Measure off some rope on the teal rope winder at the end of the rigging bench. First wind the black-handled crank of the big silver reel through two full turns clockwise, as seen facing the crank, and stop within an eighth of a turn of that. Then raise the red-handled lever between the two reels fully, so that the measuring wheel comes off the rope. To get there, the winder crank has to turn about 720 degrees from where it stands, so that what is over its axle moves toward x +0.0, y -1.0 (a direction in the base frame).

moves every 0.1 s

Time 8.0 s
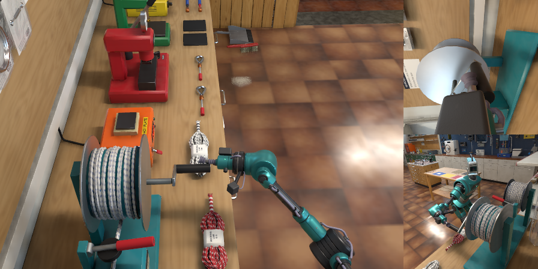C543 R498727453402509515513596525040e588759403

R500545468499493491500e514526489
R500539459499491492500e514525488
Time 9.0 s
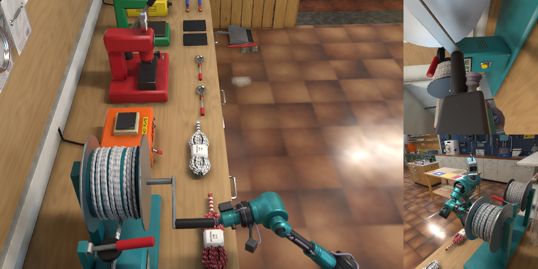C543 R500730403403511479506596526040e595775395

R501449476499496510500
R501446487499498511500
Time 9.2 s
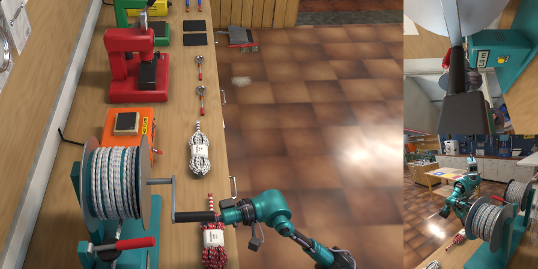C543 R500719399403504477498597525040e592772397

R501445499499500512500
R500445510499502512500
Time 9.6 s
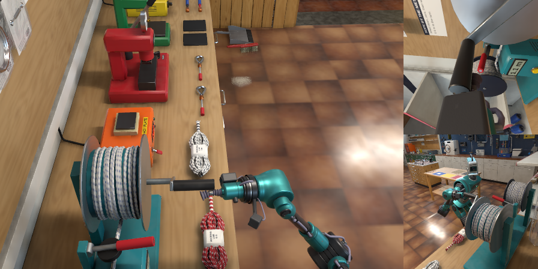C543 R499696405403487481483596524040e587762402

R499463536498508507500
R499474538499508505500
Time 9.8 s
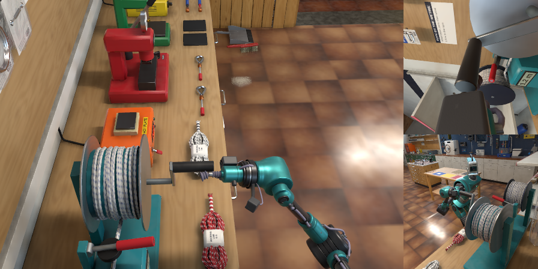C543 R499689413402482487479595524040e585756404

R500484534500507504500
R500492526500505502500
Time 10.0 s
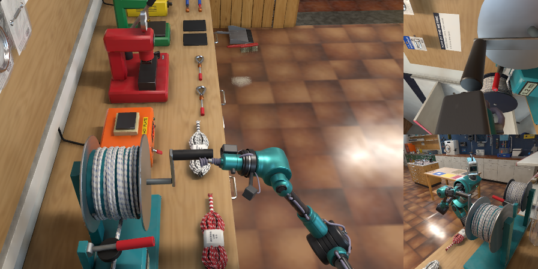C543 R499686420403480491478594525040e585753405

R499497515499503501500
R499499506
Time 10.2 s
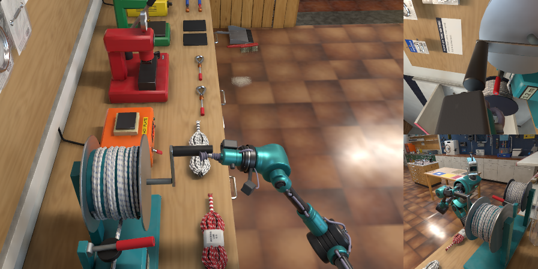C543 R499685422403479493478594525040e585752406

hold
R500501501
hold
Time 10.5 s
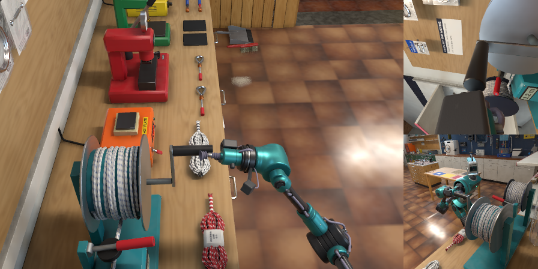C543 R499685422403479493478594525040e585752406

R498508489501499495500
R495519470502498489500
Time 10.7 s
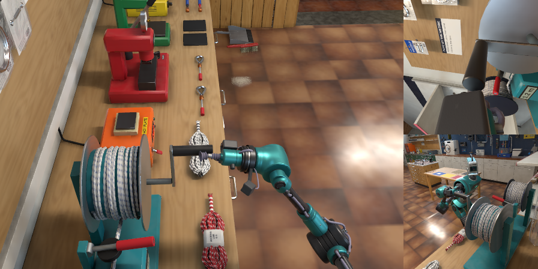C543 R499686421402482492480595525040e585752405

R491525458502497487500
R487527456502496486500
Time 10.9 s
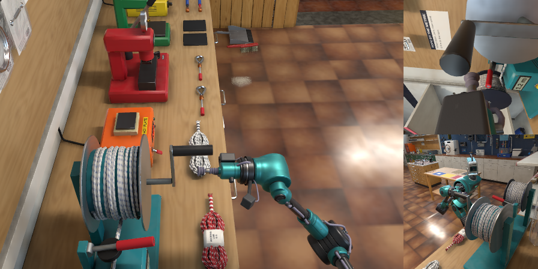C543 R497692411401492490489596526040e586753405

R484528458502496485500e505491503
R482528459502496485500e505485505
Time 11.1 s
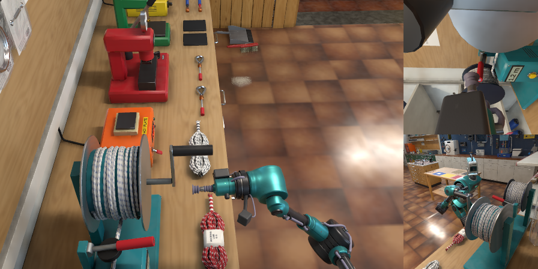C543 R493698402401503488499596527040e587751406

R480527460502496486500
R478526461502496486500
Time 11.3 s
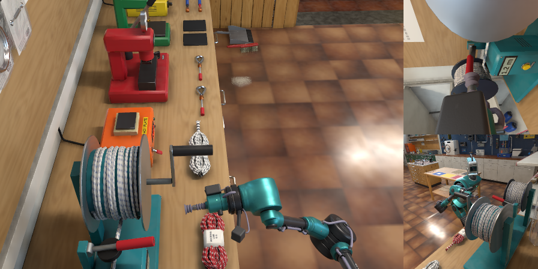C543 R489704393402514485509595529040e587747407

R475523461502496486500
R472521463501496485500
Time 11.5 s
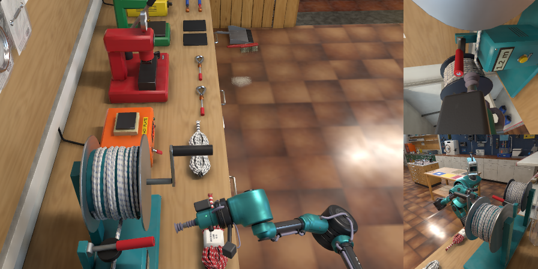C543 R483709384405525483518593531040e586737408

R470514472501498489500
R469505483
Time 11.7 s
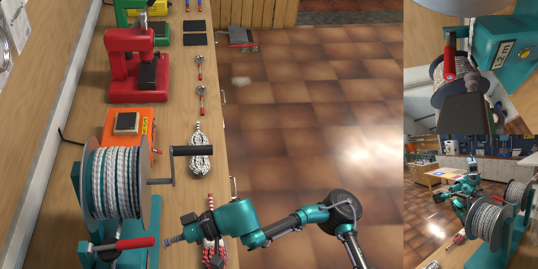C543 R477713378408534481527591532040e585720408

R475496491500499499500
R485485496
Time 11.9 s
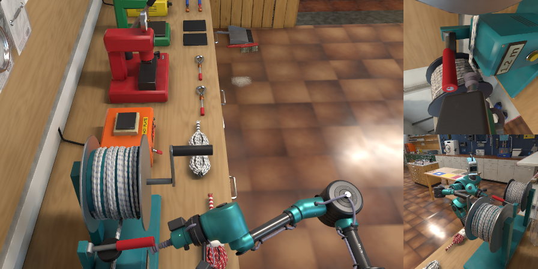C543 R471712376408535481528591532040e581710405

R491477499
R492472500
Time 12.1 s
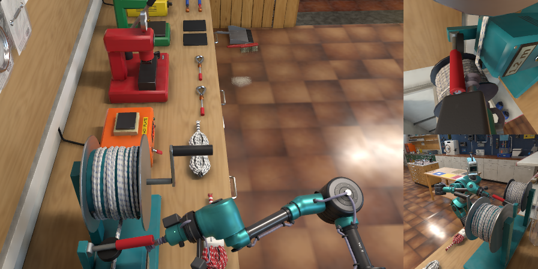C543 R469708375408535481528591532040e580705403

R490470499
R488471499
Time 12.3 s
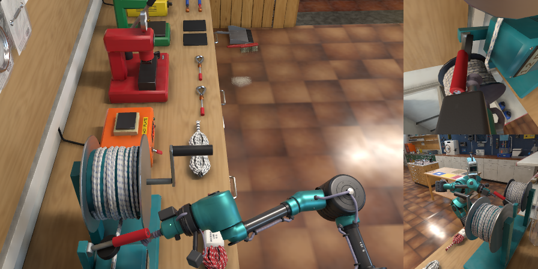C543 R467701375408534481527591532040e579699400

R487476499
R487481500
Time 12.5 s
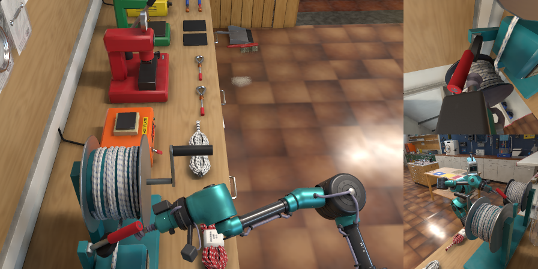C543 R464696375408534480527591532040e576694397

R488485500
R491490500
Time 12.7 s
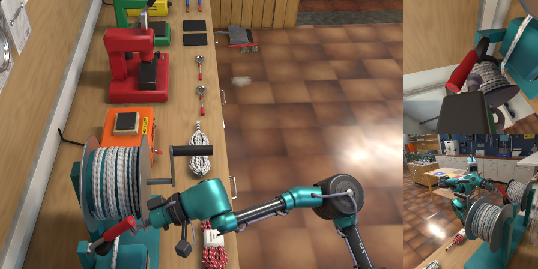C543 R461692375408534480527591532040e574692394

R494495500
hold
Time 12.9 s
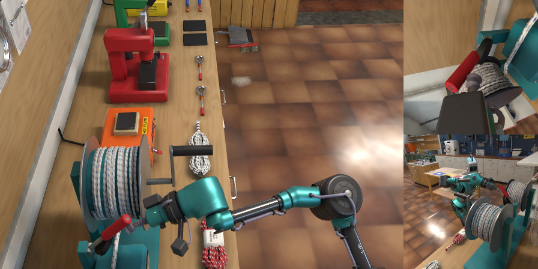C543 R460691375408534481527591532040e573691393

hold
hold
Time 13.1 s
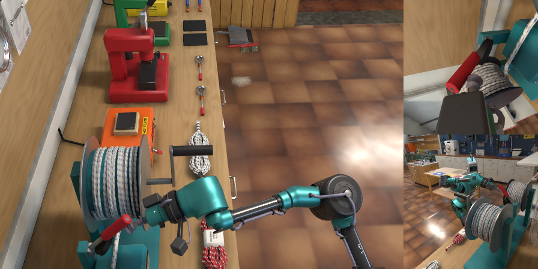C543 R460691375408534481527591532040e573691393

R512501499
R527502500
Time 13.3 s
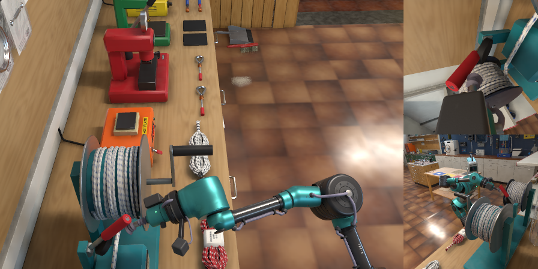C543 R462691375408534481527591532040e575691395

R541503501
R549503499e532536525
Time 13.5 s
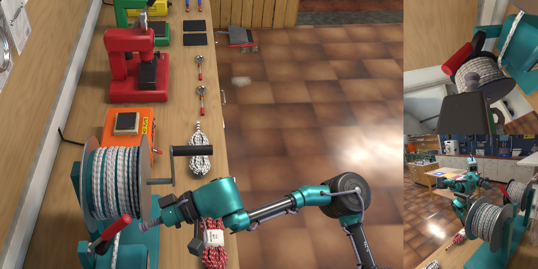C543 R471692375408534481527591532040e582696399

R553502496
R551501494
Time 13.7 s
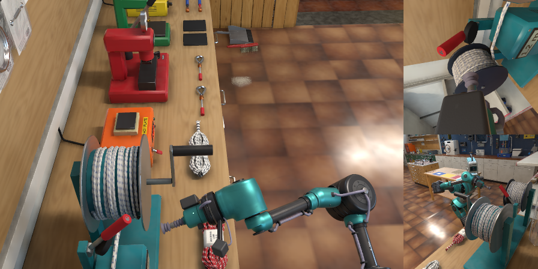C543 R482692375408534481527591532040e588706405

R542501493
R530501494
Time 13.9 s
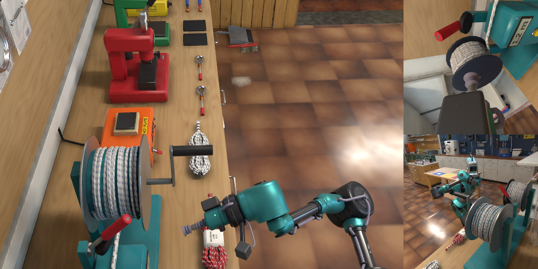C543 R492692373408534481526591532040e589717408

R516501497
hold
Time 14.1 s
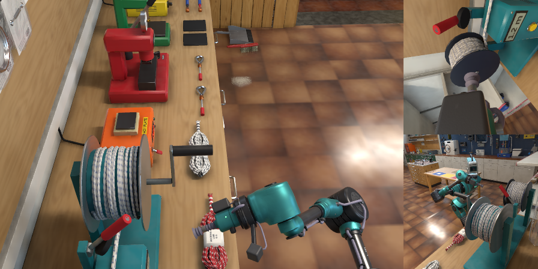C543 R496692372408534481527591532040e589722408

hold
R500500500
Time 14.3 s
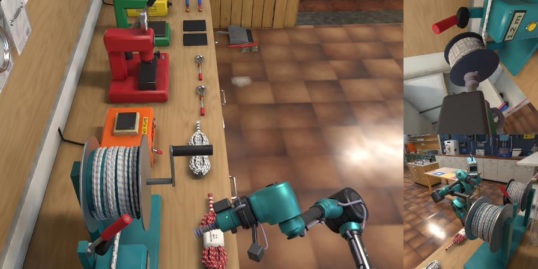C543 R496692372408534481527591532040e589722408

hold
hold
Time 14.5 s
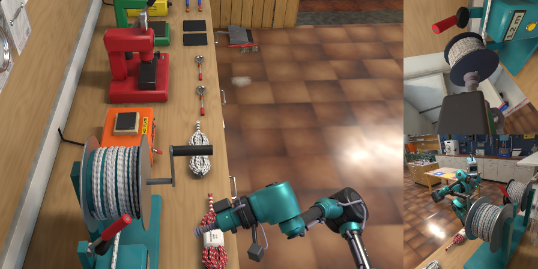C543 R496692372408534481527591532040e589722408

hold
hold
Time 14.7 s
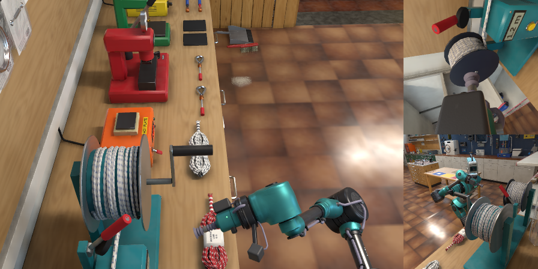C543 R496692372408534481527591532040e589722408

hold
hold
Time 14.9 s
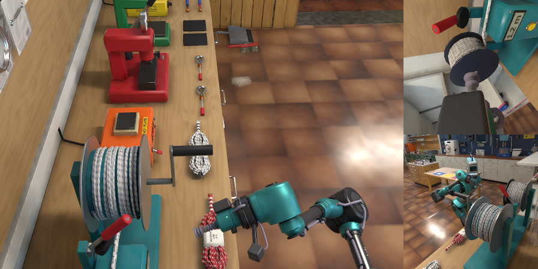C543 R496692372408534481527591532040e589722408

done
